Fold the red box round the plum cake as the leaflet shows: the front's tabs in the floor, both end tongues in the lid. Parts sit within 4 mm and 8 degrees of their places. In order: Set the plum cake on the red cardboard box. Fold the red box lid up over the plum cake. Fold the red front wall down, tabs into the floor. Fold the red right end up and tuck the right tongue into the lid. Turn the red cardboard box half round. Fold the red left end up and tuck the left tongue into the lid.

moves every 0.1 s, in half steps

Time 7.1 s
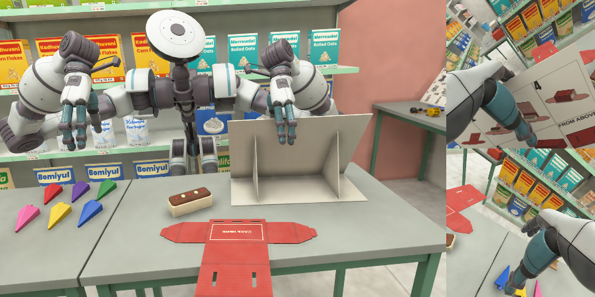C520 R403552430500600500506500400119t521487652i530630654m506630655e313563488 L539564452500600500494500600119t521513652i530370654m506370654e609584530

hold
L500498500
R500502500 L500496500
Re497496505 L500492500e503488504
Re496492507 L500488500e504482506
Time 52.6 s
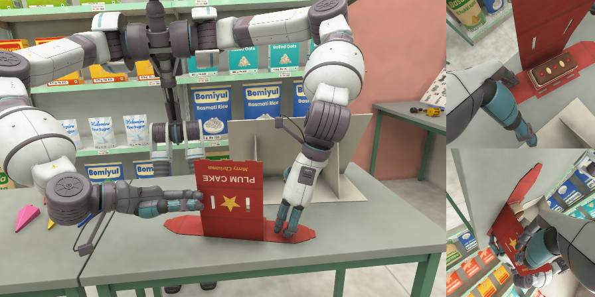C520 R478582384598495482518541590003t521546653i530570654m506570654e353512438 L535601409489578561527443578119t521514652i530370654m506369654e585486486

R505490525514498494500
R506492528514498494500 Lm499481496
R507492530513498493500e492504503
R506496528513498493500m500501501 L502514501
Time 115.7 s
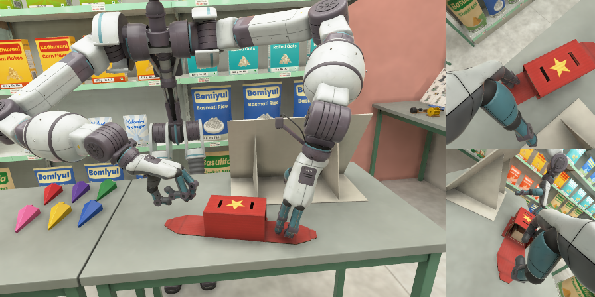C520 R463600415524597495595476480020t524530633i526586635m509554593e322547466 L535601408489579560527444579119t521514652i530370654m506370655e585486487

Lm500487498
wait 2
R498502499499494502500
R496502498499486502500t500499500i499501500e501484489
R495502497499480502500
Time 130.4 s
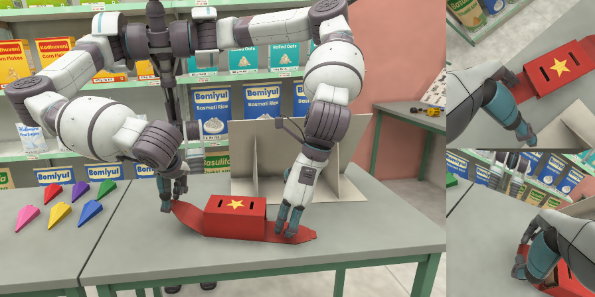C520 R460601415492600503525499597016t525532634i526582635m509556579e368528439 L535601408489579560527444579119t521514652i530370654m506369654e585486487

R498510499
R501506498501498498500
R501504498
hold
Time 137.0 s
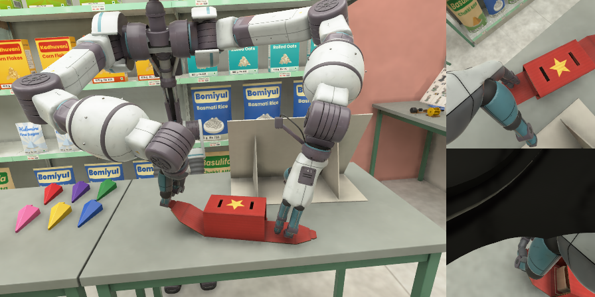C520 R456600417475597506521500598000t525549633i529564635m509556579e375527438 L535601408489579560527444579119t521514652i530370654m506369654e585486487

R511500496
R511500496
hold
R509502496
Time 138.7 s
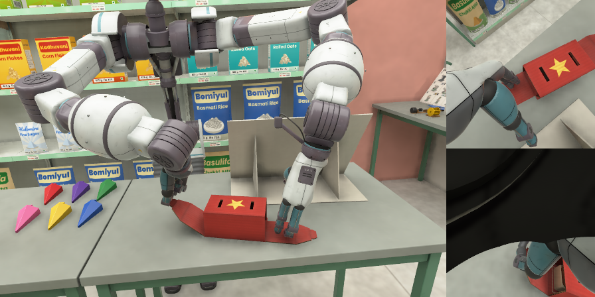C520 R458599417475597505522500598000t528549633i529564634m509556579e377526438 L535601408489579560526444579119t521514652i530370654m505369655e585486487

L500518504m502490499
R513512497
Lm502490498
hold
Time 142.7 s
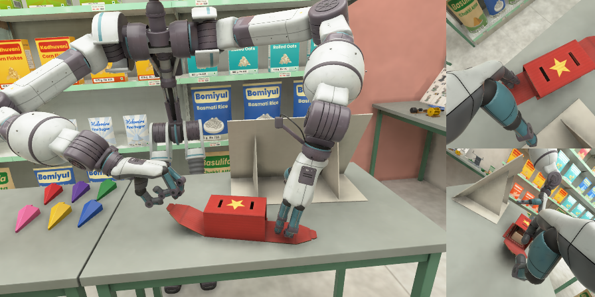C520 R456599414536593495592463490015t524533633i526583635m509554593e314541468 L535601408489579560527445579119t521514652i530370654m506370655e585486487

R503512499500520491500
R504520500499514493500 L500516504m501487497
R507524499499508497500
R513530497
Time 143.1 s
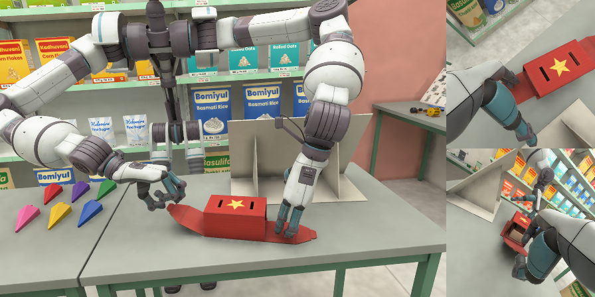C520 R457603414539592492590460481015t524533634i526584635m509554593e313543470 L535601408489579560527444579119t521514652i530370654m506369654e585486487

R513526497e512508495
R508516497 Lm500488498
hold
hold
hold
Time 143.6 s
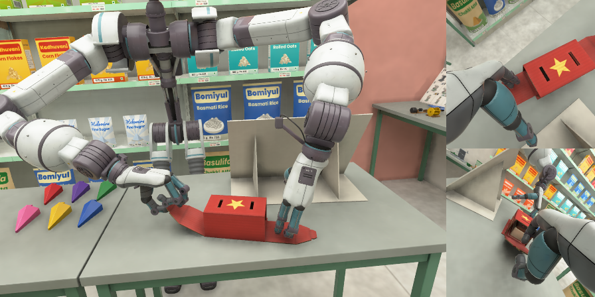C520 R459605414539592492590460481015t524533634i526584635m509554593e314544470 L535601408489579560527444579119t521514652i530370654m506370654e585486487

R496502498t500504500i500497500
R493504496t500507500i501493500
R496504496501500503500t500510500i501490500
R499502497t500499500i500500499
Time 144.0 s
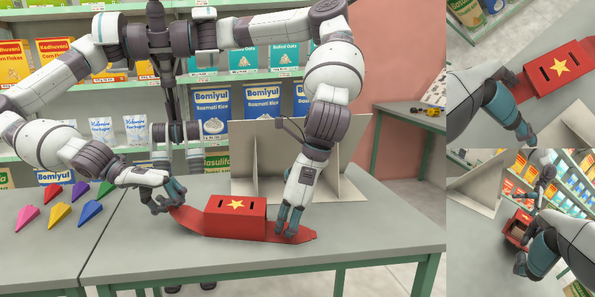C520 R458605414538592492590461481004t524541634i526576635m509554593e314544470 L535601408489579560527444579119t521514652i530370654m506369654e585486487

Rt500500499i500499499m500500498
Rt500496499i500498500m500501500
R499504497501500503500t500502500
R499506497502500505500t500504501i500496501m500500501
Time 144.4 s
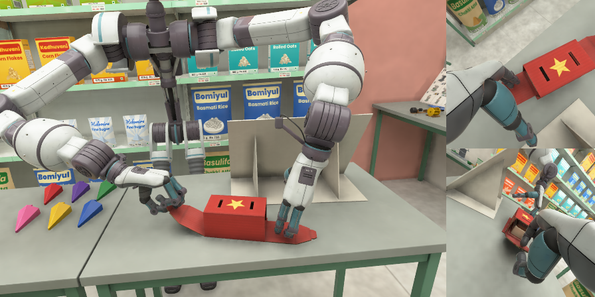C520 R457606414537593492591462481006t524539633i527575635m509555593e314543469 L535601408489579560527444579119t521514652i530370654m506369654e585486487

R499506497503500508500t500504500i500497500
R499508497502500510500t500504500
R499508497503500513500t500500499 Lm500488499
R498508499503500513500t501503498i501496498m500500498
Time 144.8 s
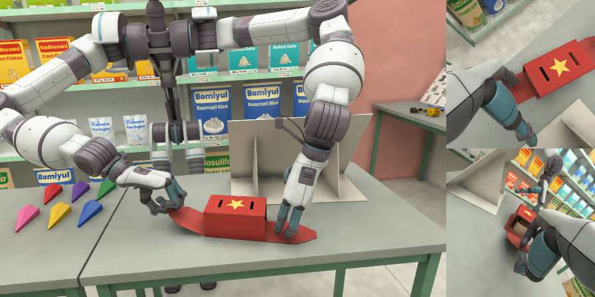C520 R457607414530595494593470480002t524541633i527573635m509554593e315541467 L535601408489579560527444579119t521514652i530370654m506370654e585486487

R498508499502500514500t501506497i501493497m500499496
R498510499503500515500t501507497
R498510499503500515500t500508497i501494498m500500496
R498512499503500515500m500500496
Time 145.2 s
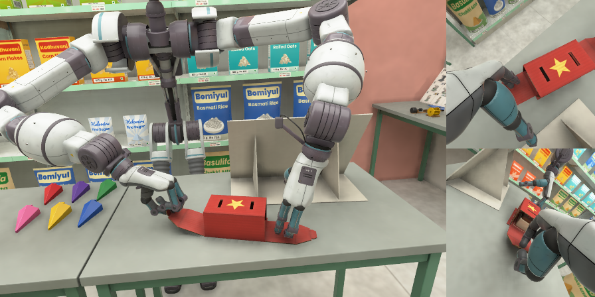C520 R456609414520598496596480480000t524545632i527570634m509554588e318539464 L535601408489579560527444579119t521514652i530370654m506370655e585486487

R498512499503500515500t500505498m500500496
R498512499503500513500t501503499i501495498m500500496
R501512498503500513500t500501500i500496499m500500496e515488483
R501512498503500513500t500500501i500498500m500500496
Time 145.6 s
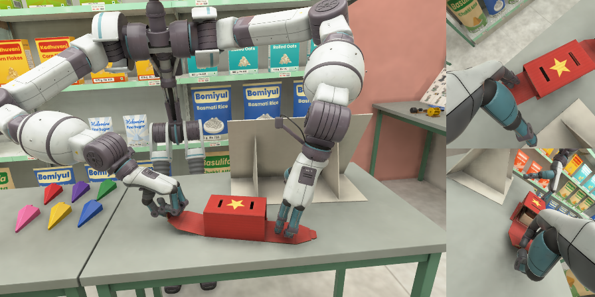C520 R455611415510599498597489479000t524546632i527569635m509554583e321538461 L535601408489579560527444579119t521514652i530370654m506370655e585486487

R499510497503500513500t500499501m500501498 Lm500487498
R501512498503500513500i500499500m500501500
R502510496501500512500i500500499m500501503
R502508496502500510500t500500499m500500505
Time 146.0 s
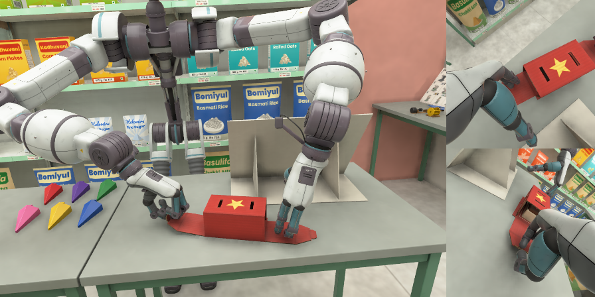C520 R455613415502600499598498479000t524543634i527569635m509555583e324536458 L535601408489579560527444579119t521514652i530370654m506370655e585486487

R502506496503500508500i500501500m500500505
R503506495501500507500m500500504
R504506496502500505500m500500503
Ri500500501
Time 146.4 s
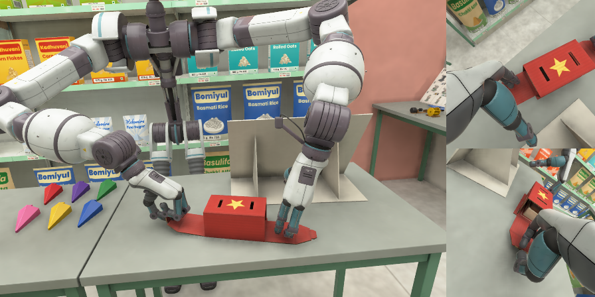C520 R455614414498600501598502479000t524542633i528569634m509555588e326536456 L535601408489579560527444579119t521514652i530370654m506370655e585486487

Rm500500502
Rm500500501
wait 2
Lm500488497
Rm500500501
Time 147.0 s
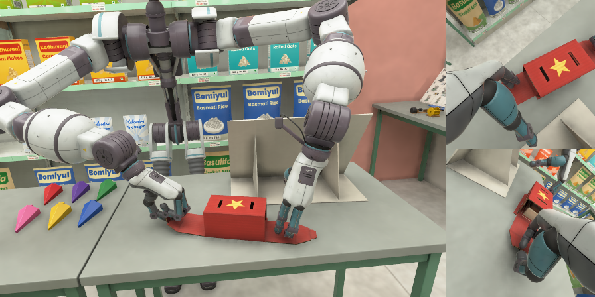C520 R455614414498600501598502479000t524542633i528569635m509554590e327536456 L535601408489579560527444579119t521514652i530370654m506369654e585486487

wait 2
Ri500501501m500500501
Rt500499500i499504501 Lm500488499
Rt500495501i499509501m500500502
Rt500493502i498512501
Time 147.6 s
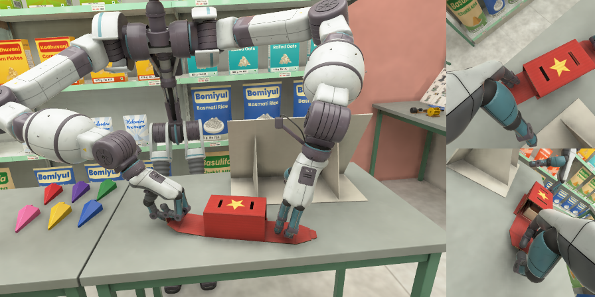C520 R455614414498600501598502479003t524540634i527572635m509554591e327536456 L535601408489579560527444578119t521514652i530370654m506369654e585486487

Rt500495499i499510500 L500514504
R501504498t500496498i499507500m500500501
Rt500499499i499505500
Ri500501500
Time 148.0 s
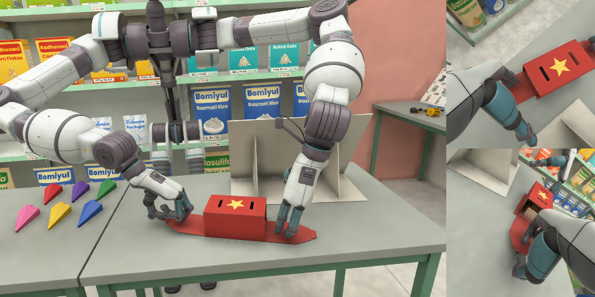C520 R455614414498600501598502479014t524534633i526584635m509554593e327536456 L535601408489579560527444578119t521514652i530370654m506369654e585486487

Rt500501500 Lm500488499
Ri500499500
Ri500499500 Lm500489499
Ri500499500
hold
Ri500499500
hold
R501502498501500503500
R501502498501500507500
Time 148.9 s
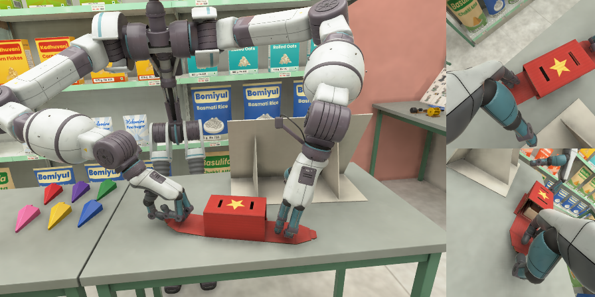C520 R455614414496600501598504479012t524535633i526582635m509554593e327536456 L535601408489579560527444579119t521514652i530370654m506370654e585486487

R504500497502500510500
hold
R503502499501500503500
R504504500501500503500
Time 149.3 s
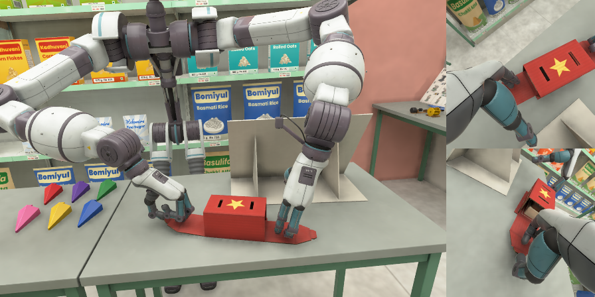C520 R455614414492600501597508479012t524535633i526581635m509554593e329535454 L535601408489579560527444579119t521514652i530370654m506370654e585486487

R507504499
R508504497500500500500
R506504496
R508504497499500497500
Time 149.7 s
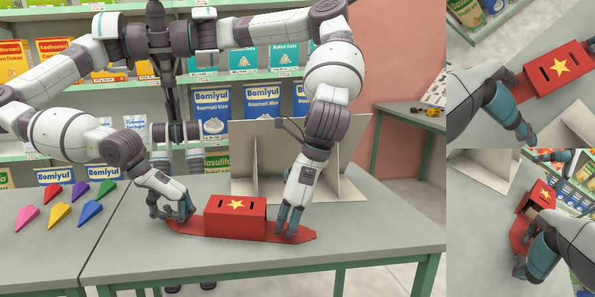C520 R456614414492600501597508479014t524534633i526581635m509554593e330535454 L535601408489579560527444579119t521514652i530370654m506370654e585486487

R508504497500500496500
R508504497500500496500
R511504496498500495500
R511504496499500493500
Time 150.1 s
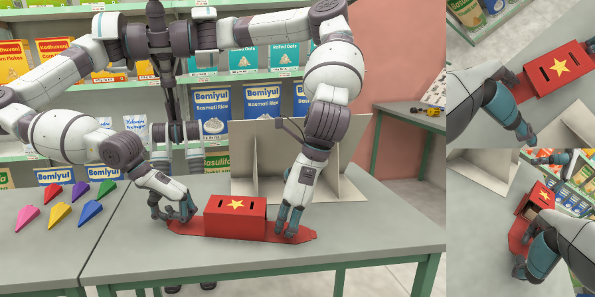C520 R458615414496600501598504479015t524532634i526581635m509554593e330536455 L535601408489579560527444579119t521514652i530370654m505370654e585486487

R509504496499500493500t500503498
R512506495499500493500t500504498
R513506496t499505498
R513508497499500497500
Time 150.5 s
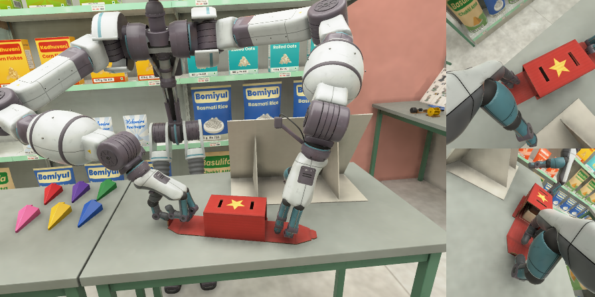C520 R459614414500600500598500479014t524533633i526581635m509554593e330537456 L535601408489579560527444579119t521514652i530370654m505369654e585486487

Rt499505499
Lm501489499
hold
hold
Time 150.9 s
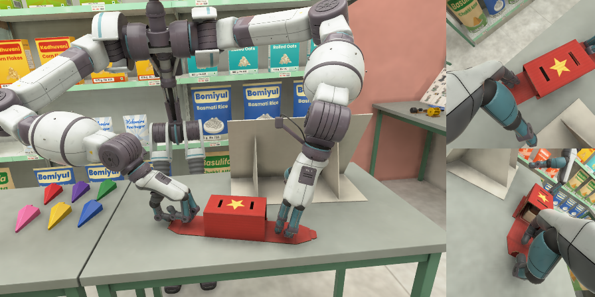C520 R460615414500600500598500479012t524535633i526581635m509554593e330538456 L535601408489579560527444579119t521514652i530370654m506369655e585486487

L500516504
Rt501503500
R504504496 Lm500489498
R506504496
R509504496
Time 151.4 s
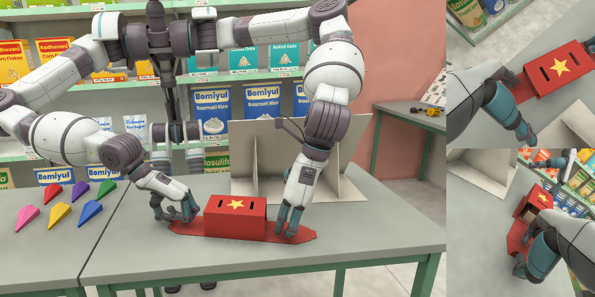C520 R460615414500600500598500479012t524536633i526581635m509554593e330538456 L535601408489579560527444579119t521514652i530370654m506370655e585486487

R509506496501500498500
Rt501502500
R504506497499500497500
R504506497 Lm500488498
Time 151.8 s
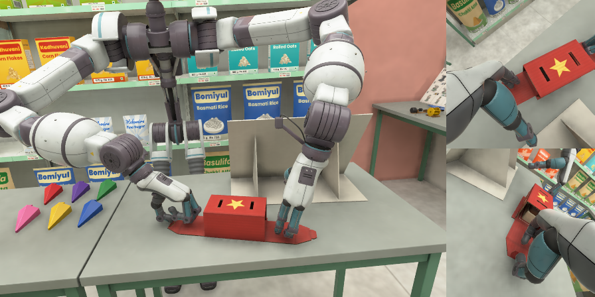C520 R461616413501600500598499479012t524536633i526581635m509554593e331539456 L535601408489579560527444579119t521514652i530370654m506370654e585486487

R504508497
R506508496501500498500
Rt500501499
hold
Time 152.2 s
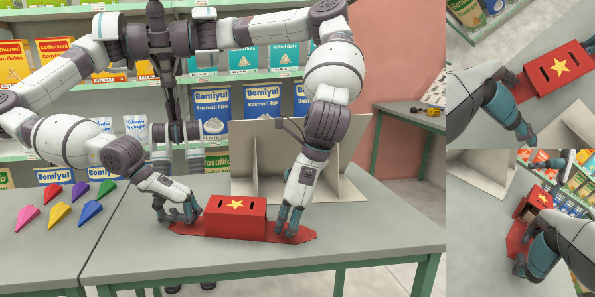C520 R462616413502600500598498479011t525537633i526581635m509554593e331539456 L535601408489579560527444579119t521514652i530370654m506370654e585486487

R501506498t500499500
hold
R501504498
Rt500498501 Lm499488499
Rt499498501
hold
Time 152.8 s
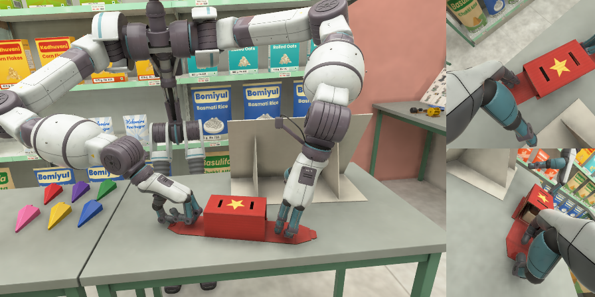C520 R462617413502600500598498479011t524536632i526581635m509554593e331540456 L535601408489579560527444579119t521514652i530370654m506370655e585486487

R501504498t499497502
hold
Rt500497502
hold
R499502497502500505500t500497502 Lm500488498
R497502496502500510500
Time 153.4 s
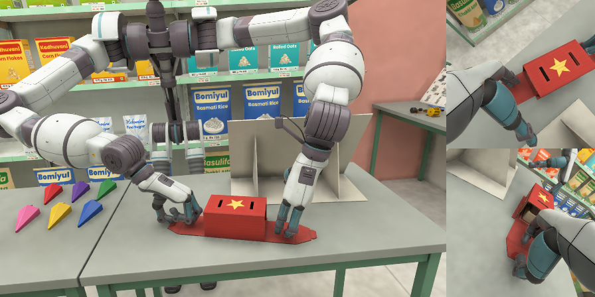C520 R462616413500600500598500479013t524535634i526581635m509554593e332539455 L535601408489579560527444579119t521514652i530370654m506370655e585486487

R499500497503500513500
R498500499503500513500
R496498500502500510500e511482488
R493500501503500508500
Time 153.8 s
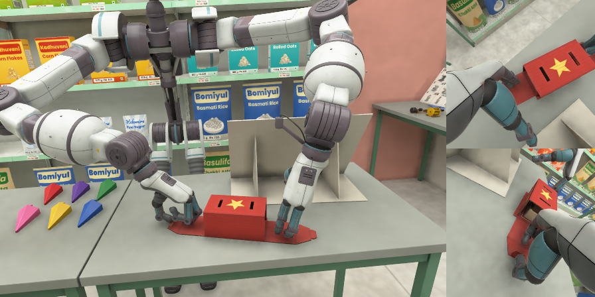C520 R460616414492600501597508479015t524533635i526581635m509554593e334536453 L535601408489579560527444579119t521514652i530370654m506370655e585486487

R491500500502500505500t501500499
R491502500502500505500t501501499
R491500500501500503500t500502499
R491500500
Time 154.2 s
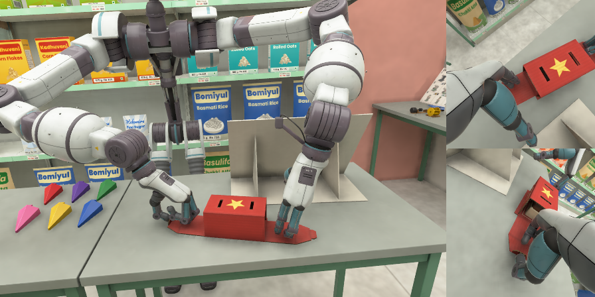C520 R458615414489599502597511479014t524534634i526581635m509554593e334535452 L535601408489579560527444579119t521514652i530370654m506370654e585486487

R491504500 Lm499487498
hold
hold
R501502498
hold
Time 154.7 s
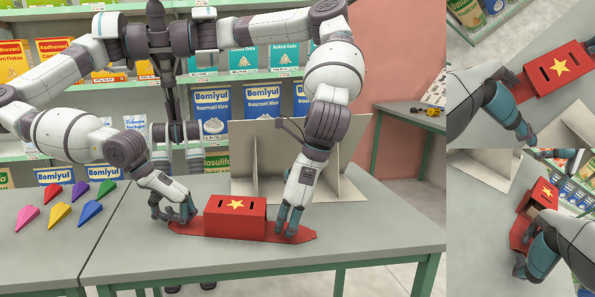C520 R457616414489599502597511479013t524534634i526581635m509554593e333535453 L535601408489579560527444579119t521514652i530370654m506370654e585486487

Ri500501501
Lm500487498
hold
R501502498499500497500t500497500i499503500
R501500498498500490500
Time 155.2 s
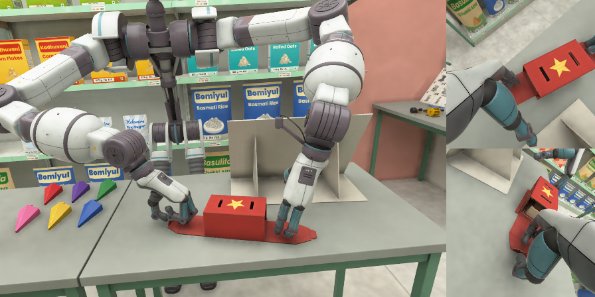C520 R457616414490599502597510479014t524534633i526583636m509554593e332535453 L535601408489579560527444579119t521514652i530370654m506370654e585486487

R501498498497500485500t500497500i499503500
R500496496496500482500t500496500i499504500
R502496496496500478500i500503500
R504496497497500476500t500494500i499505499
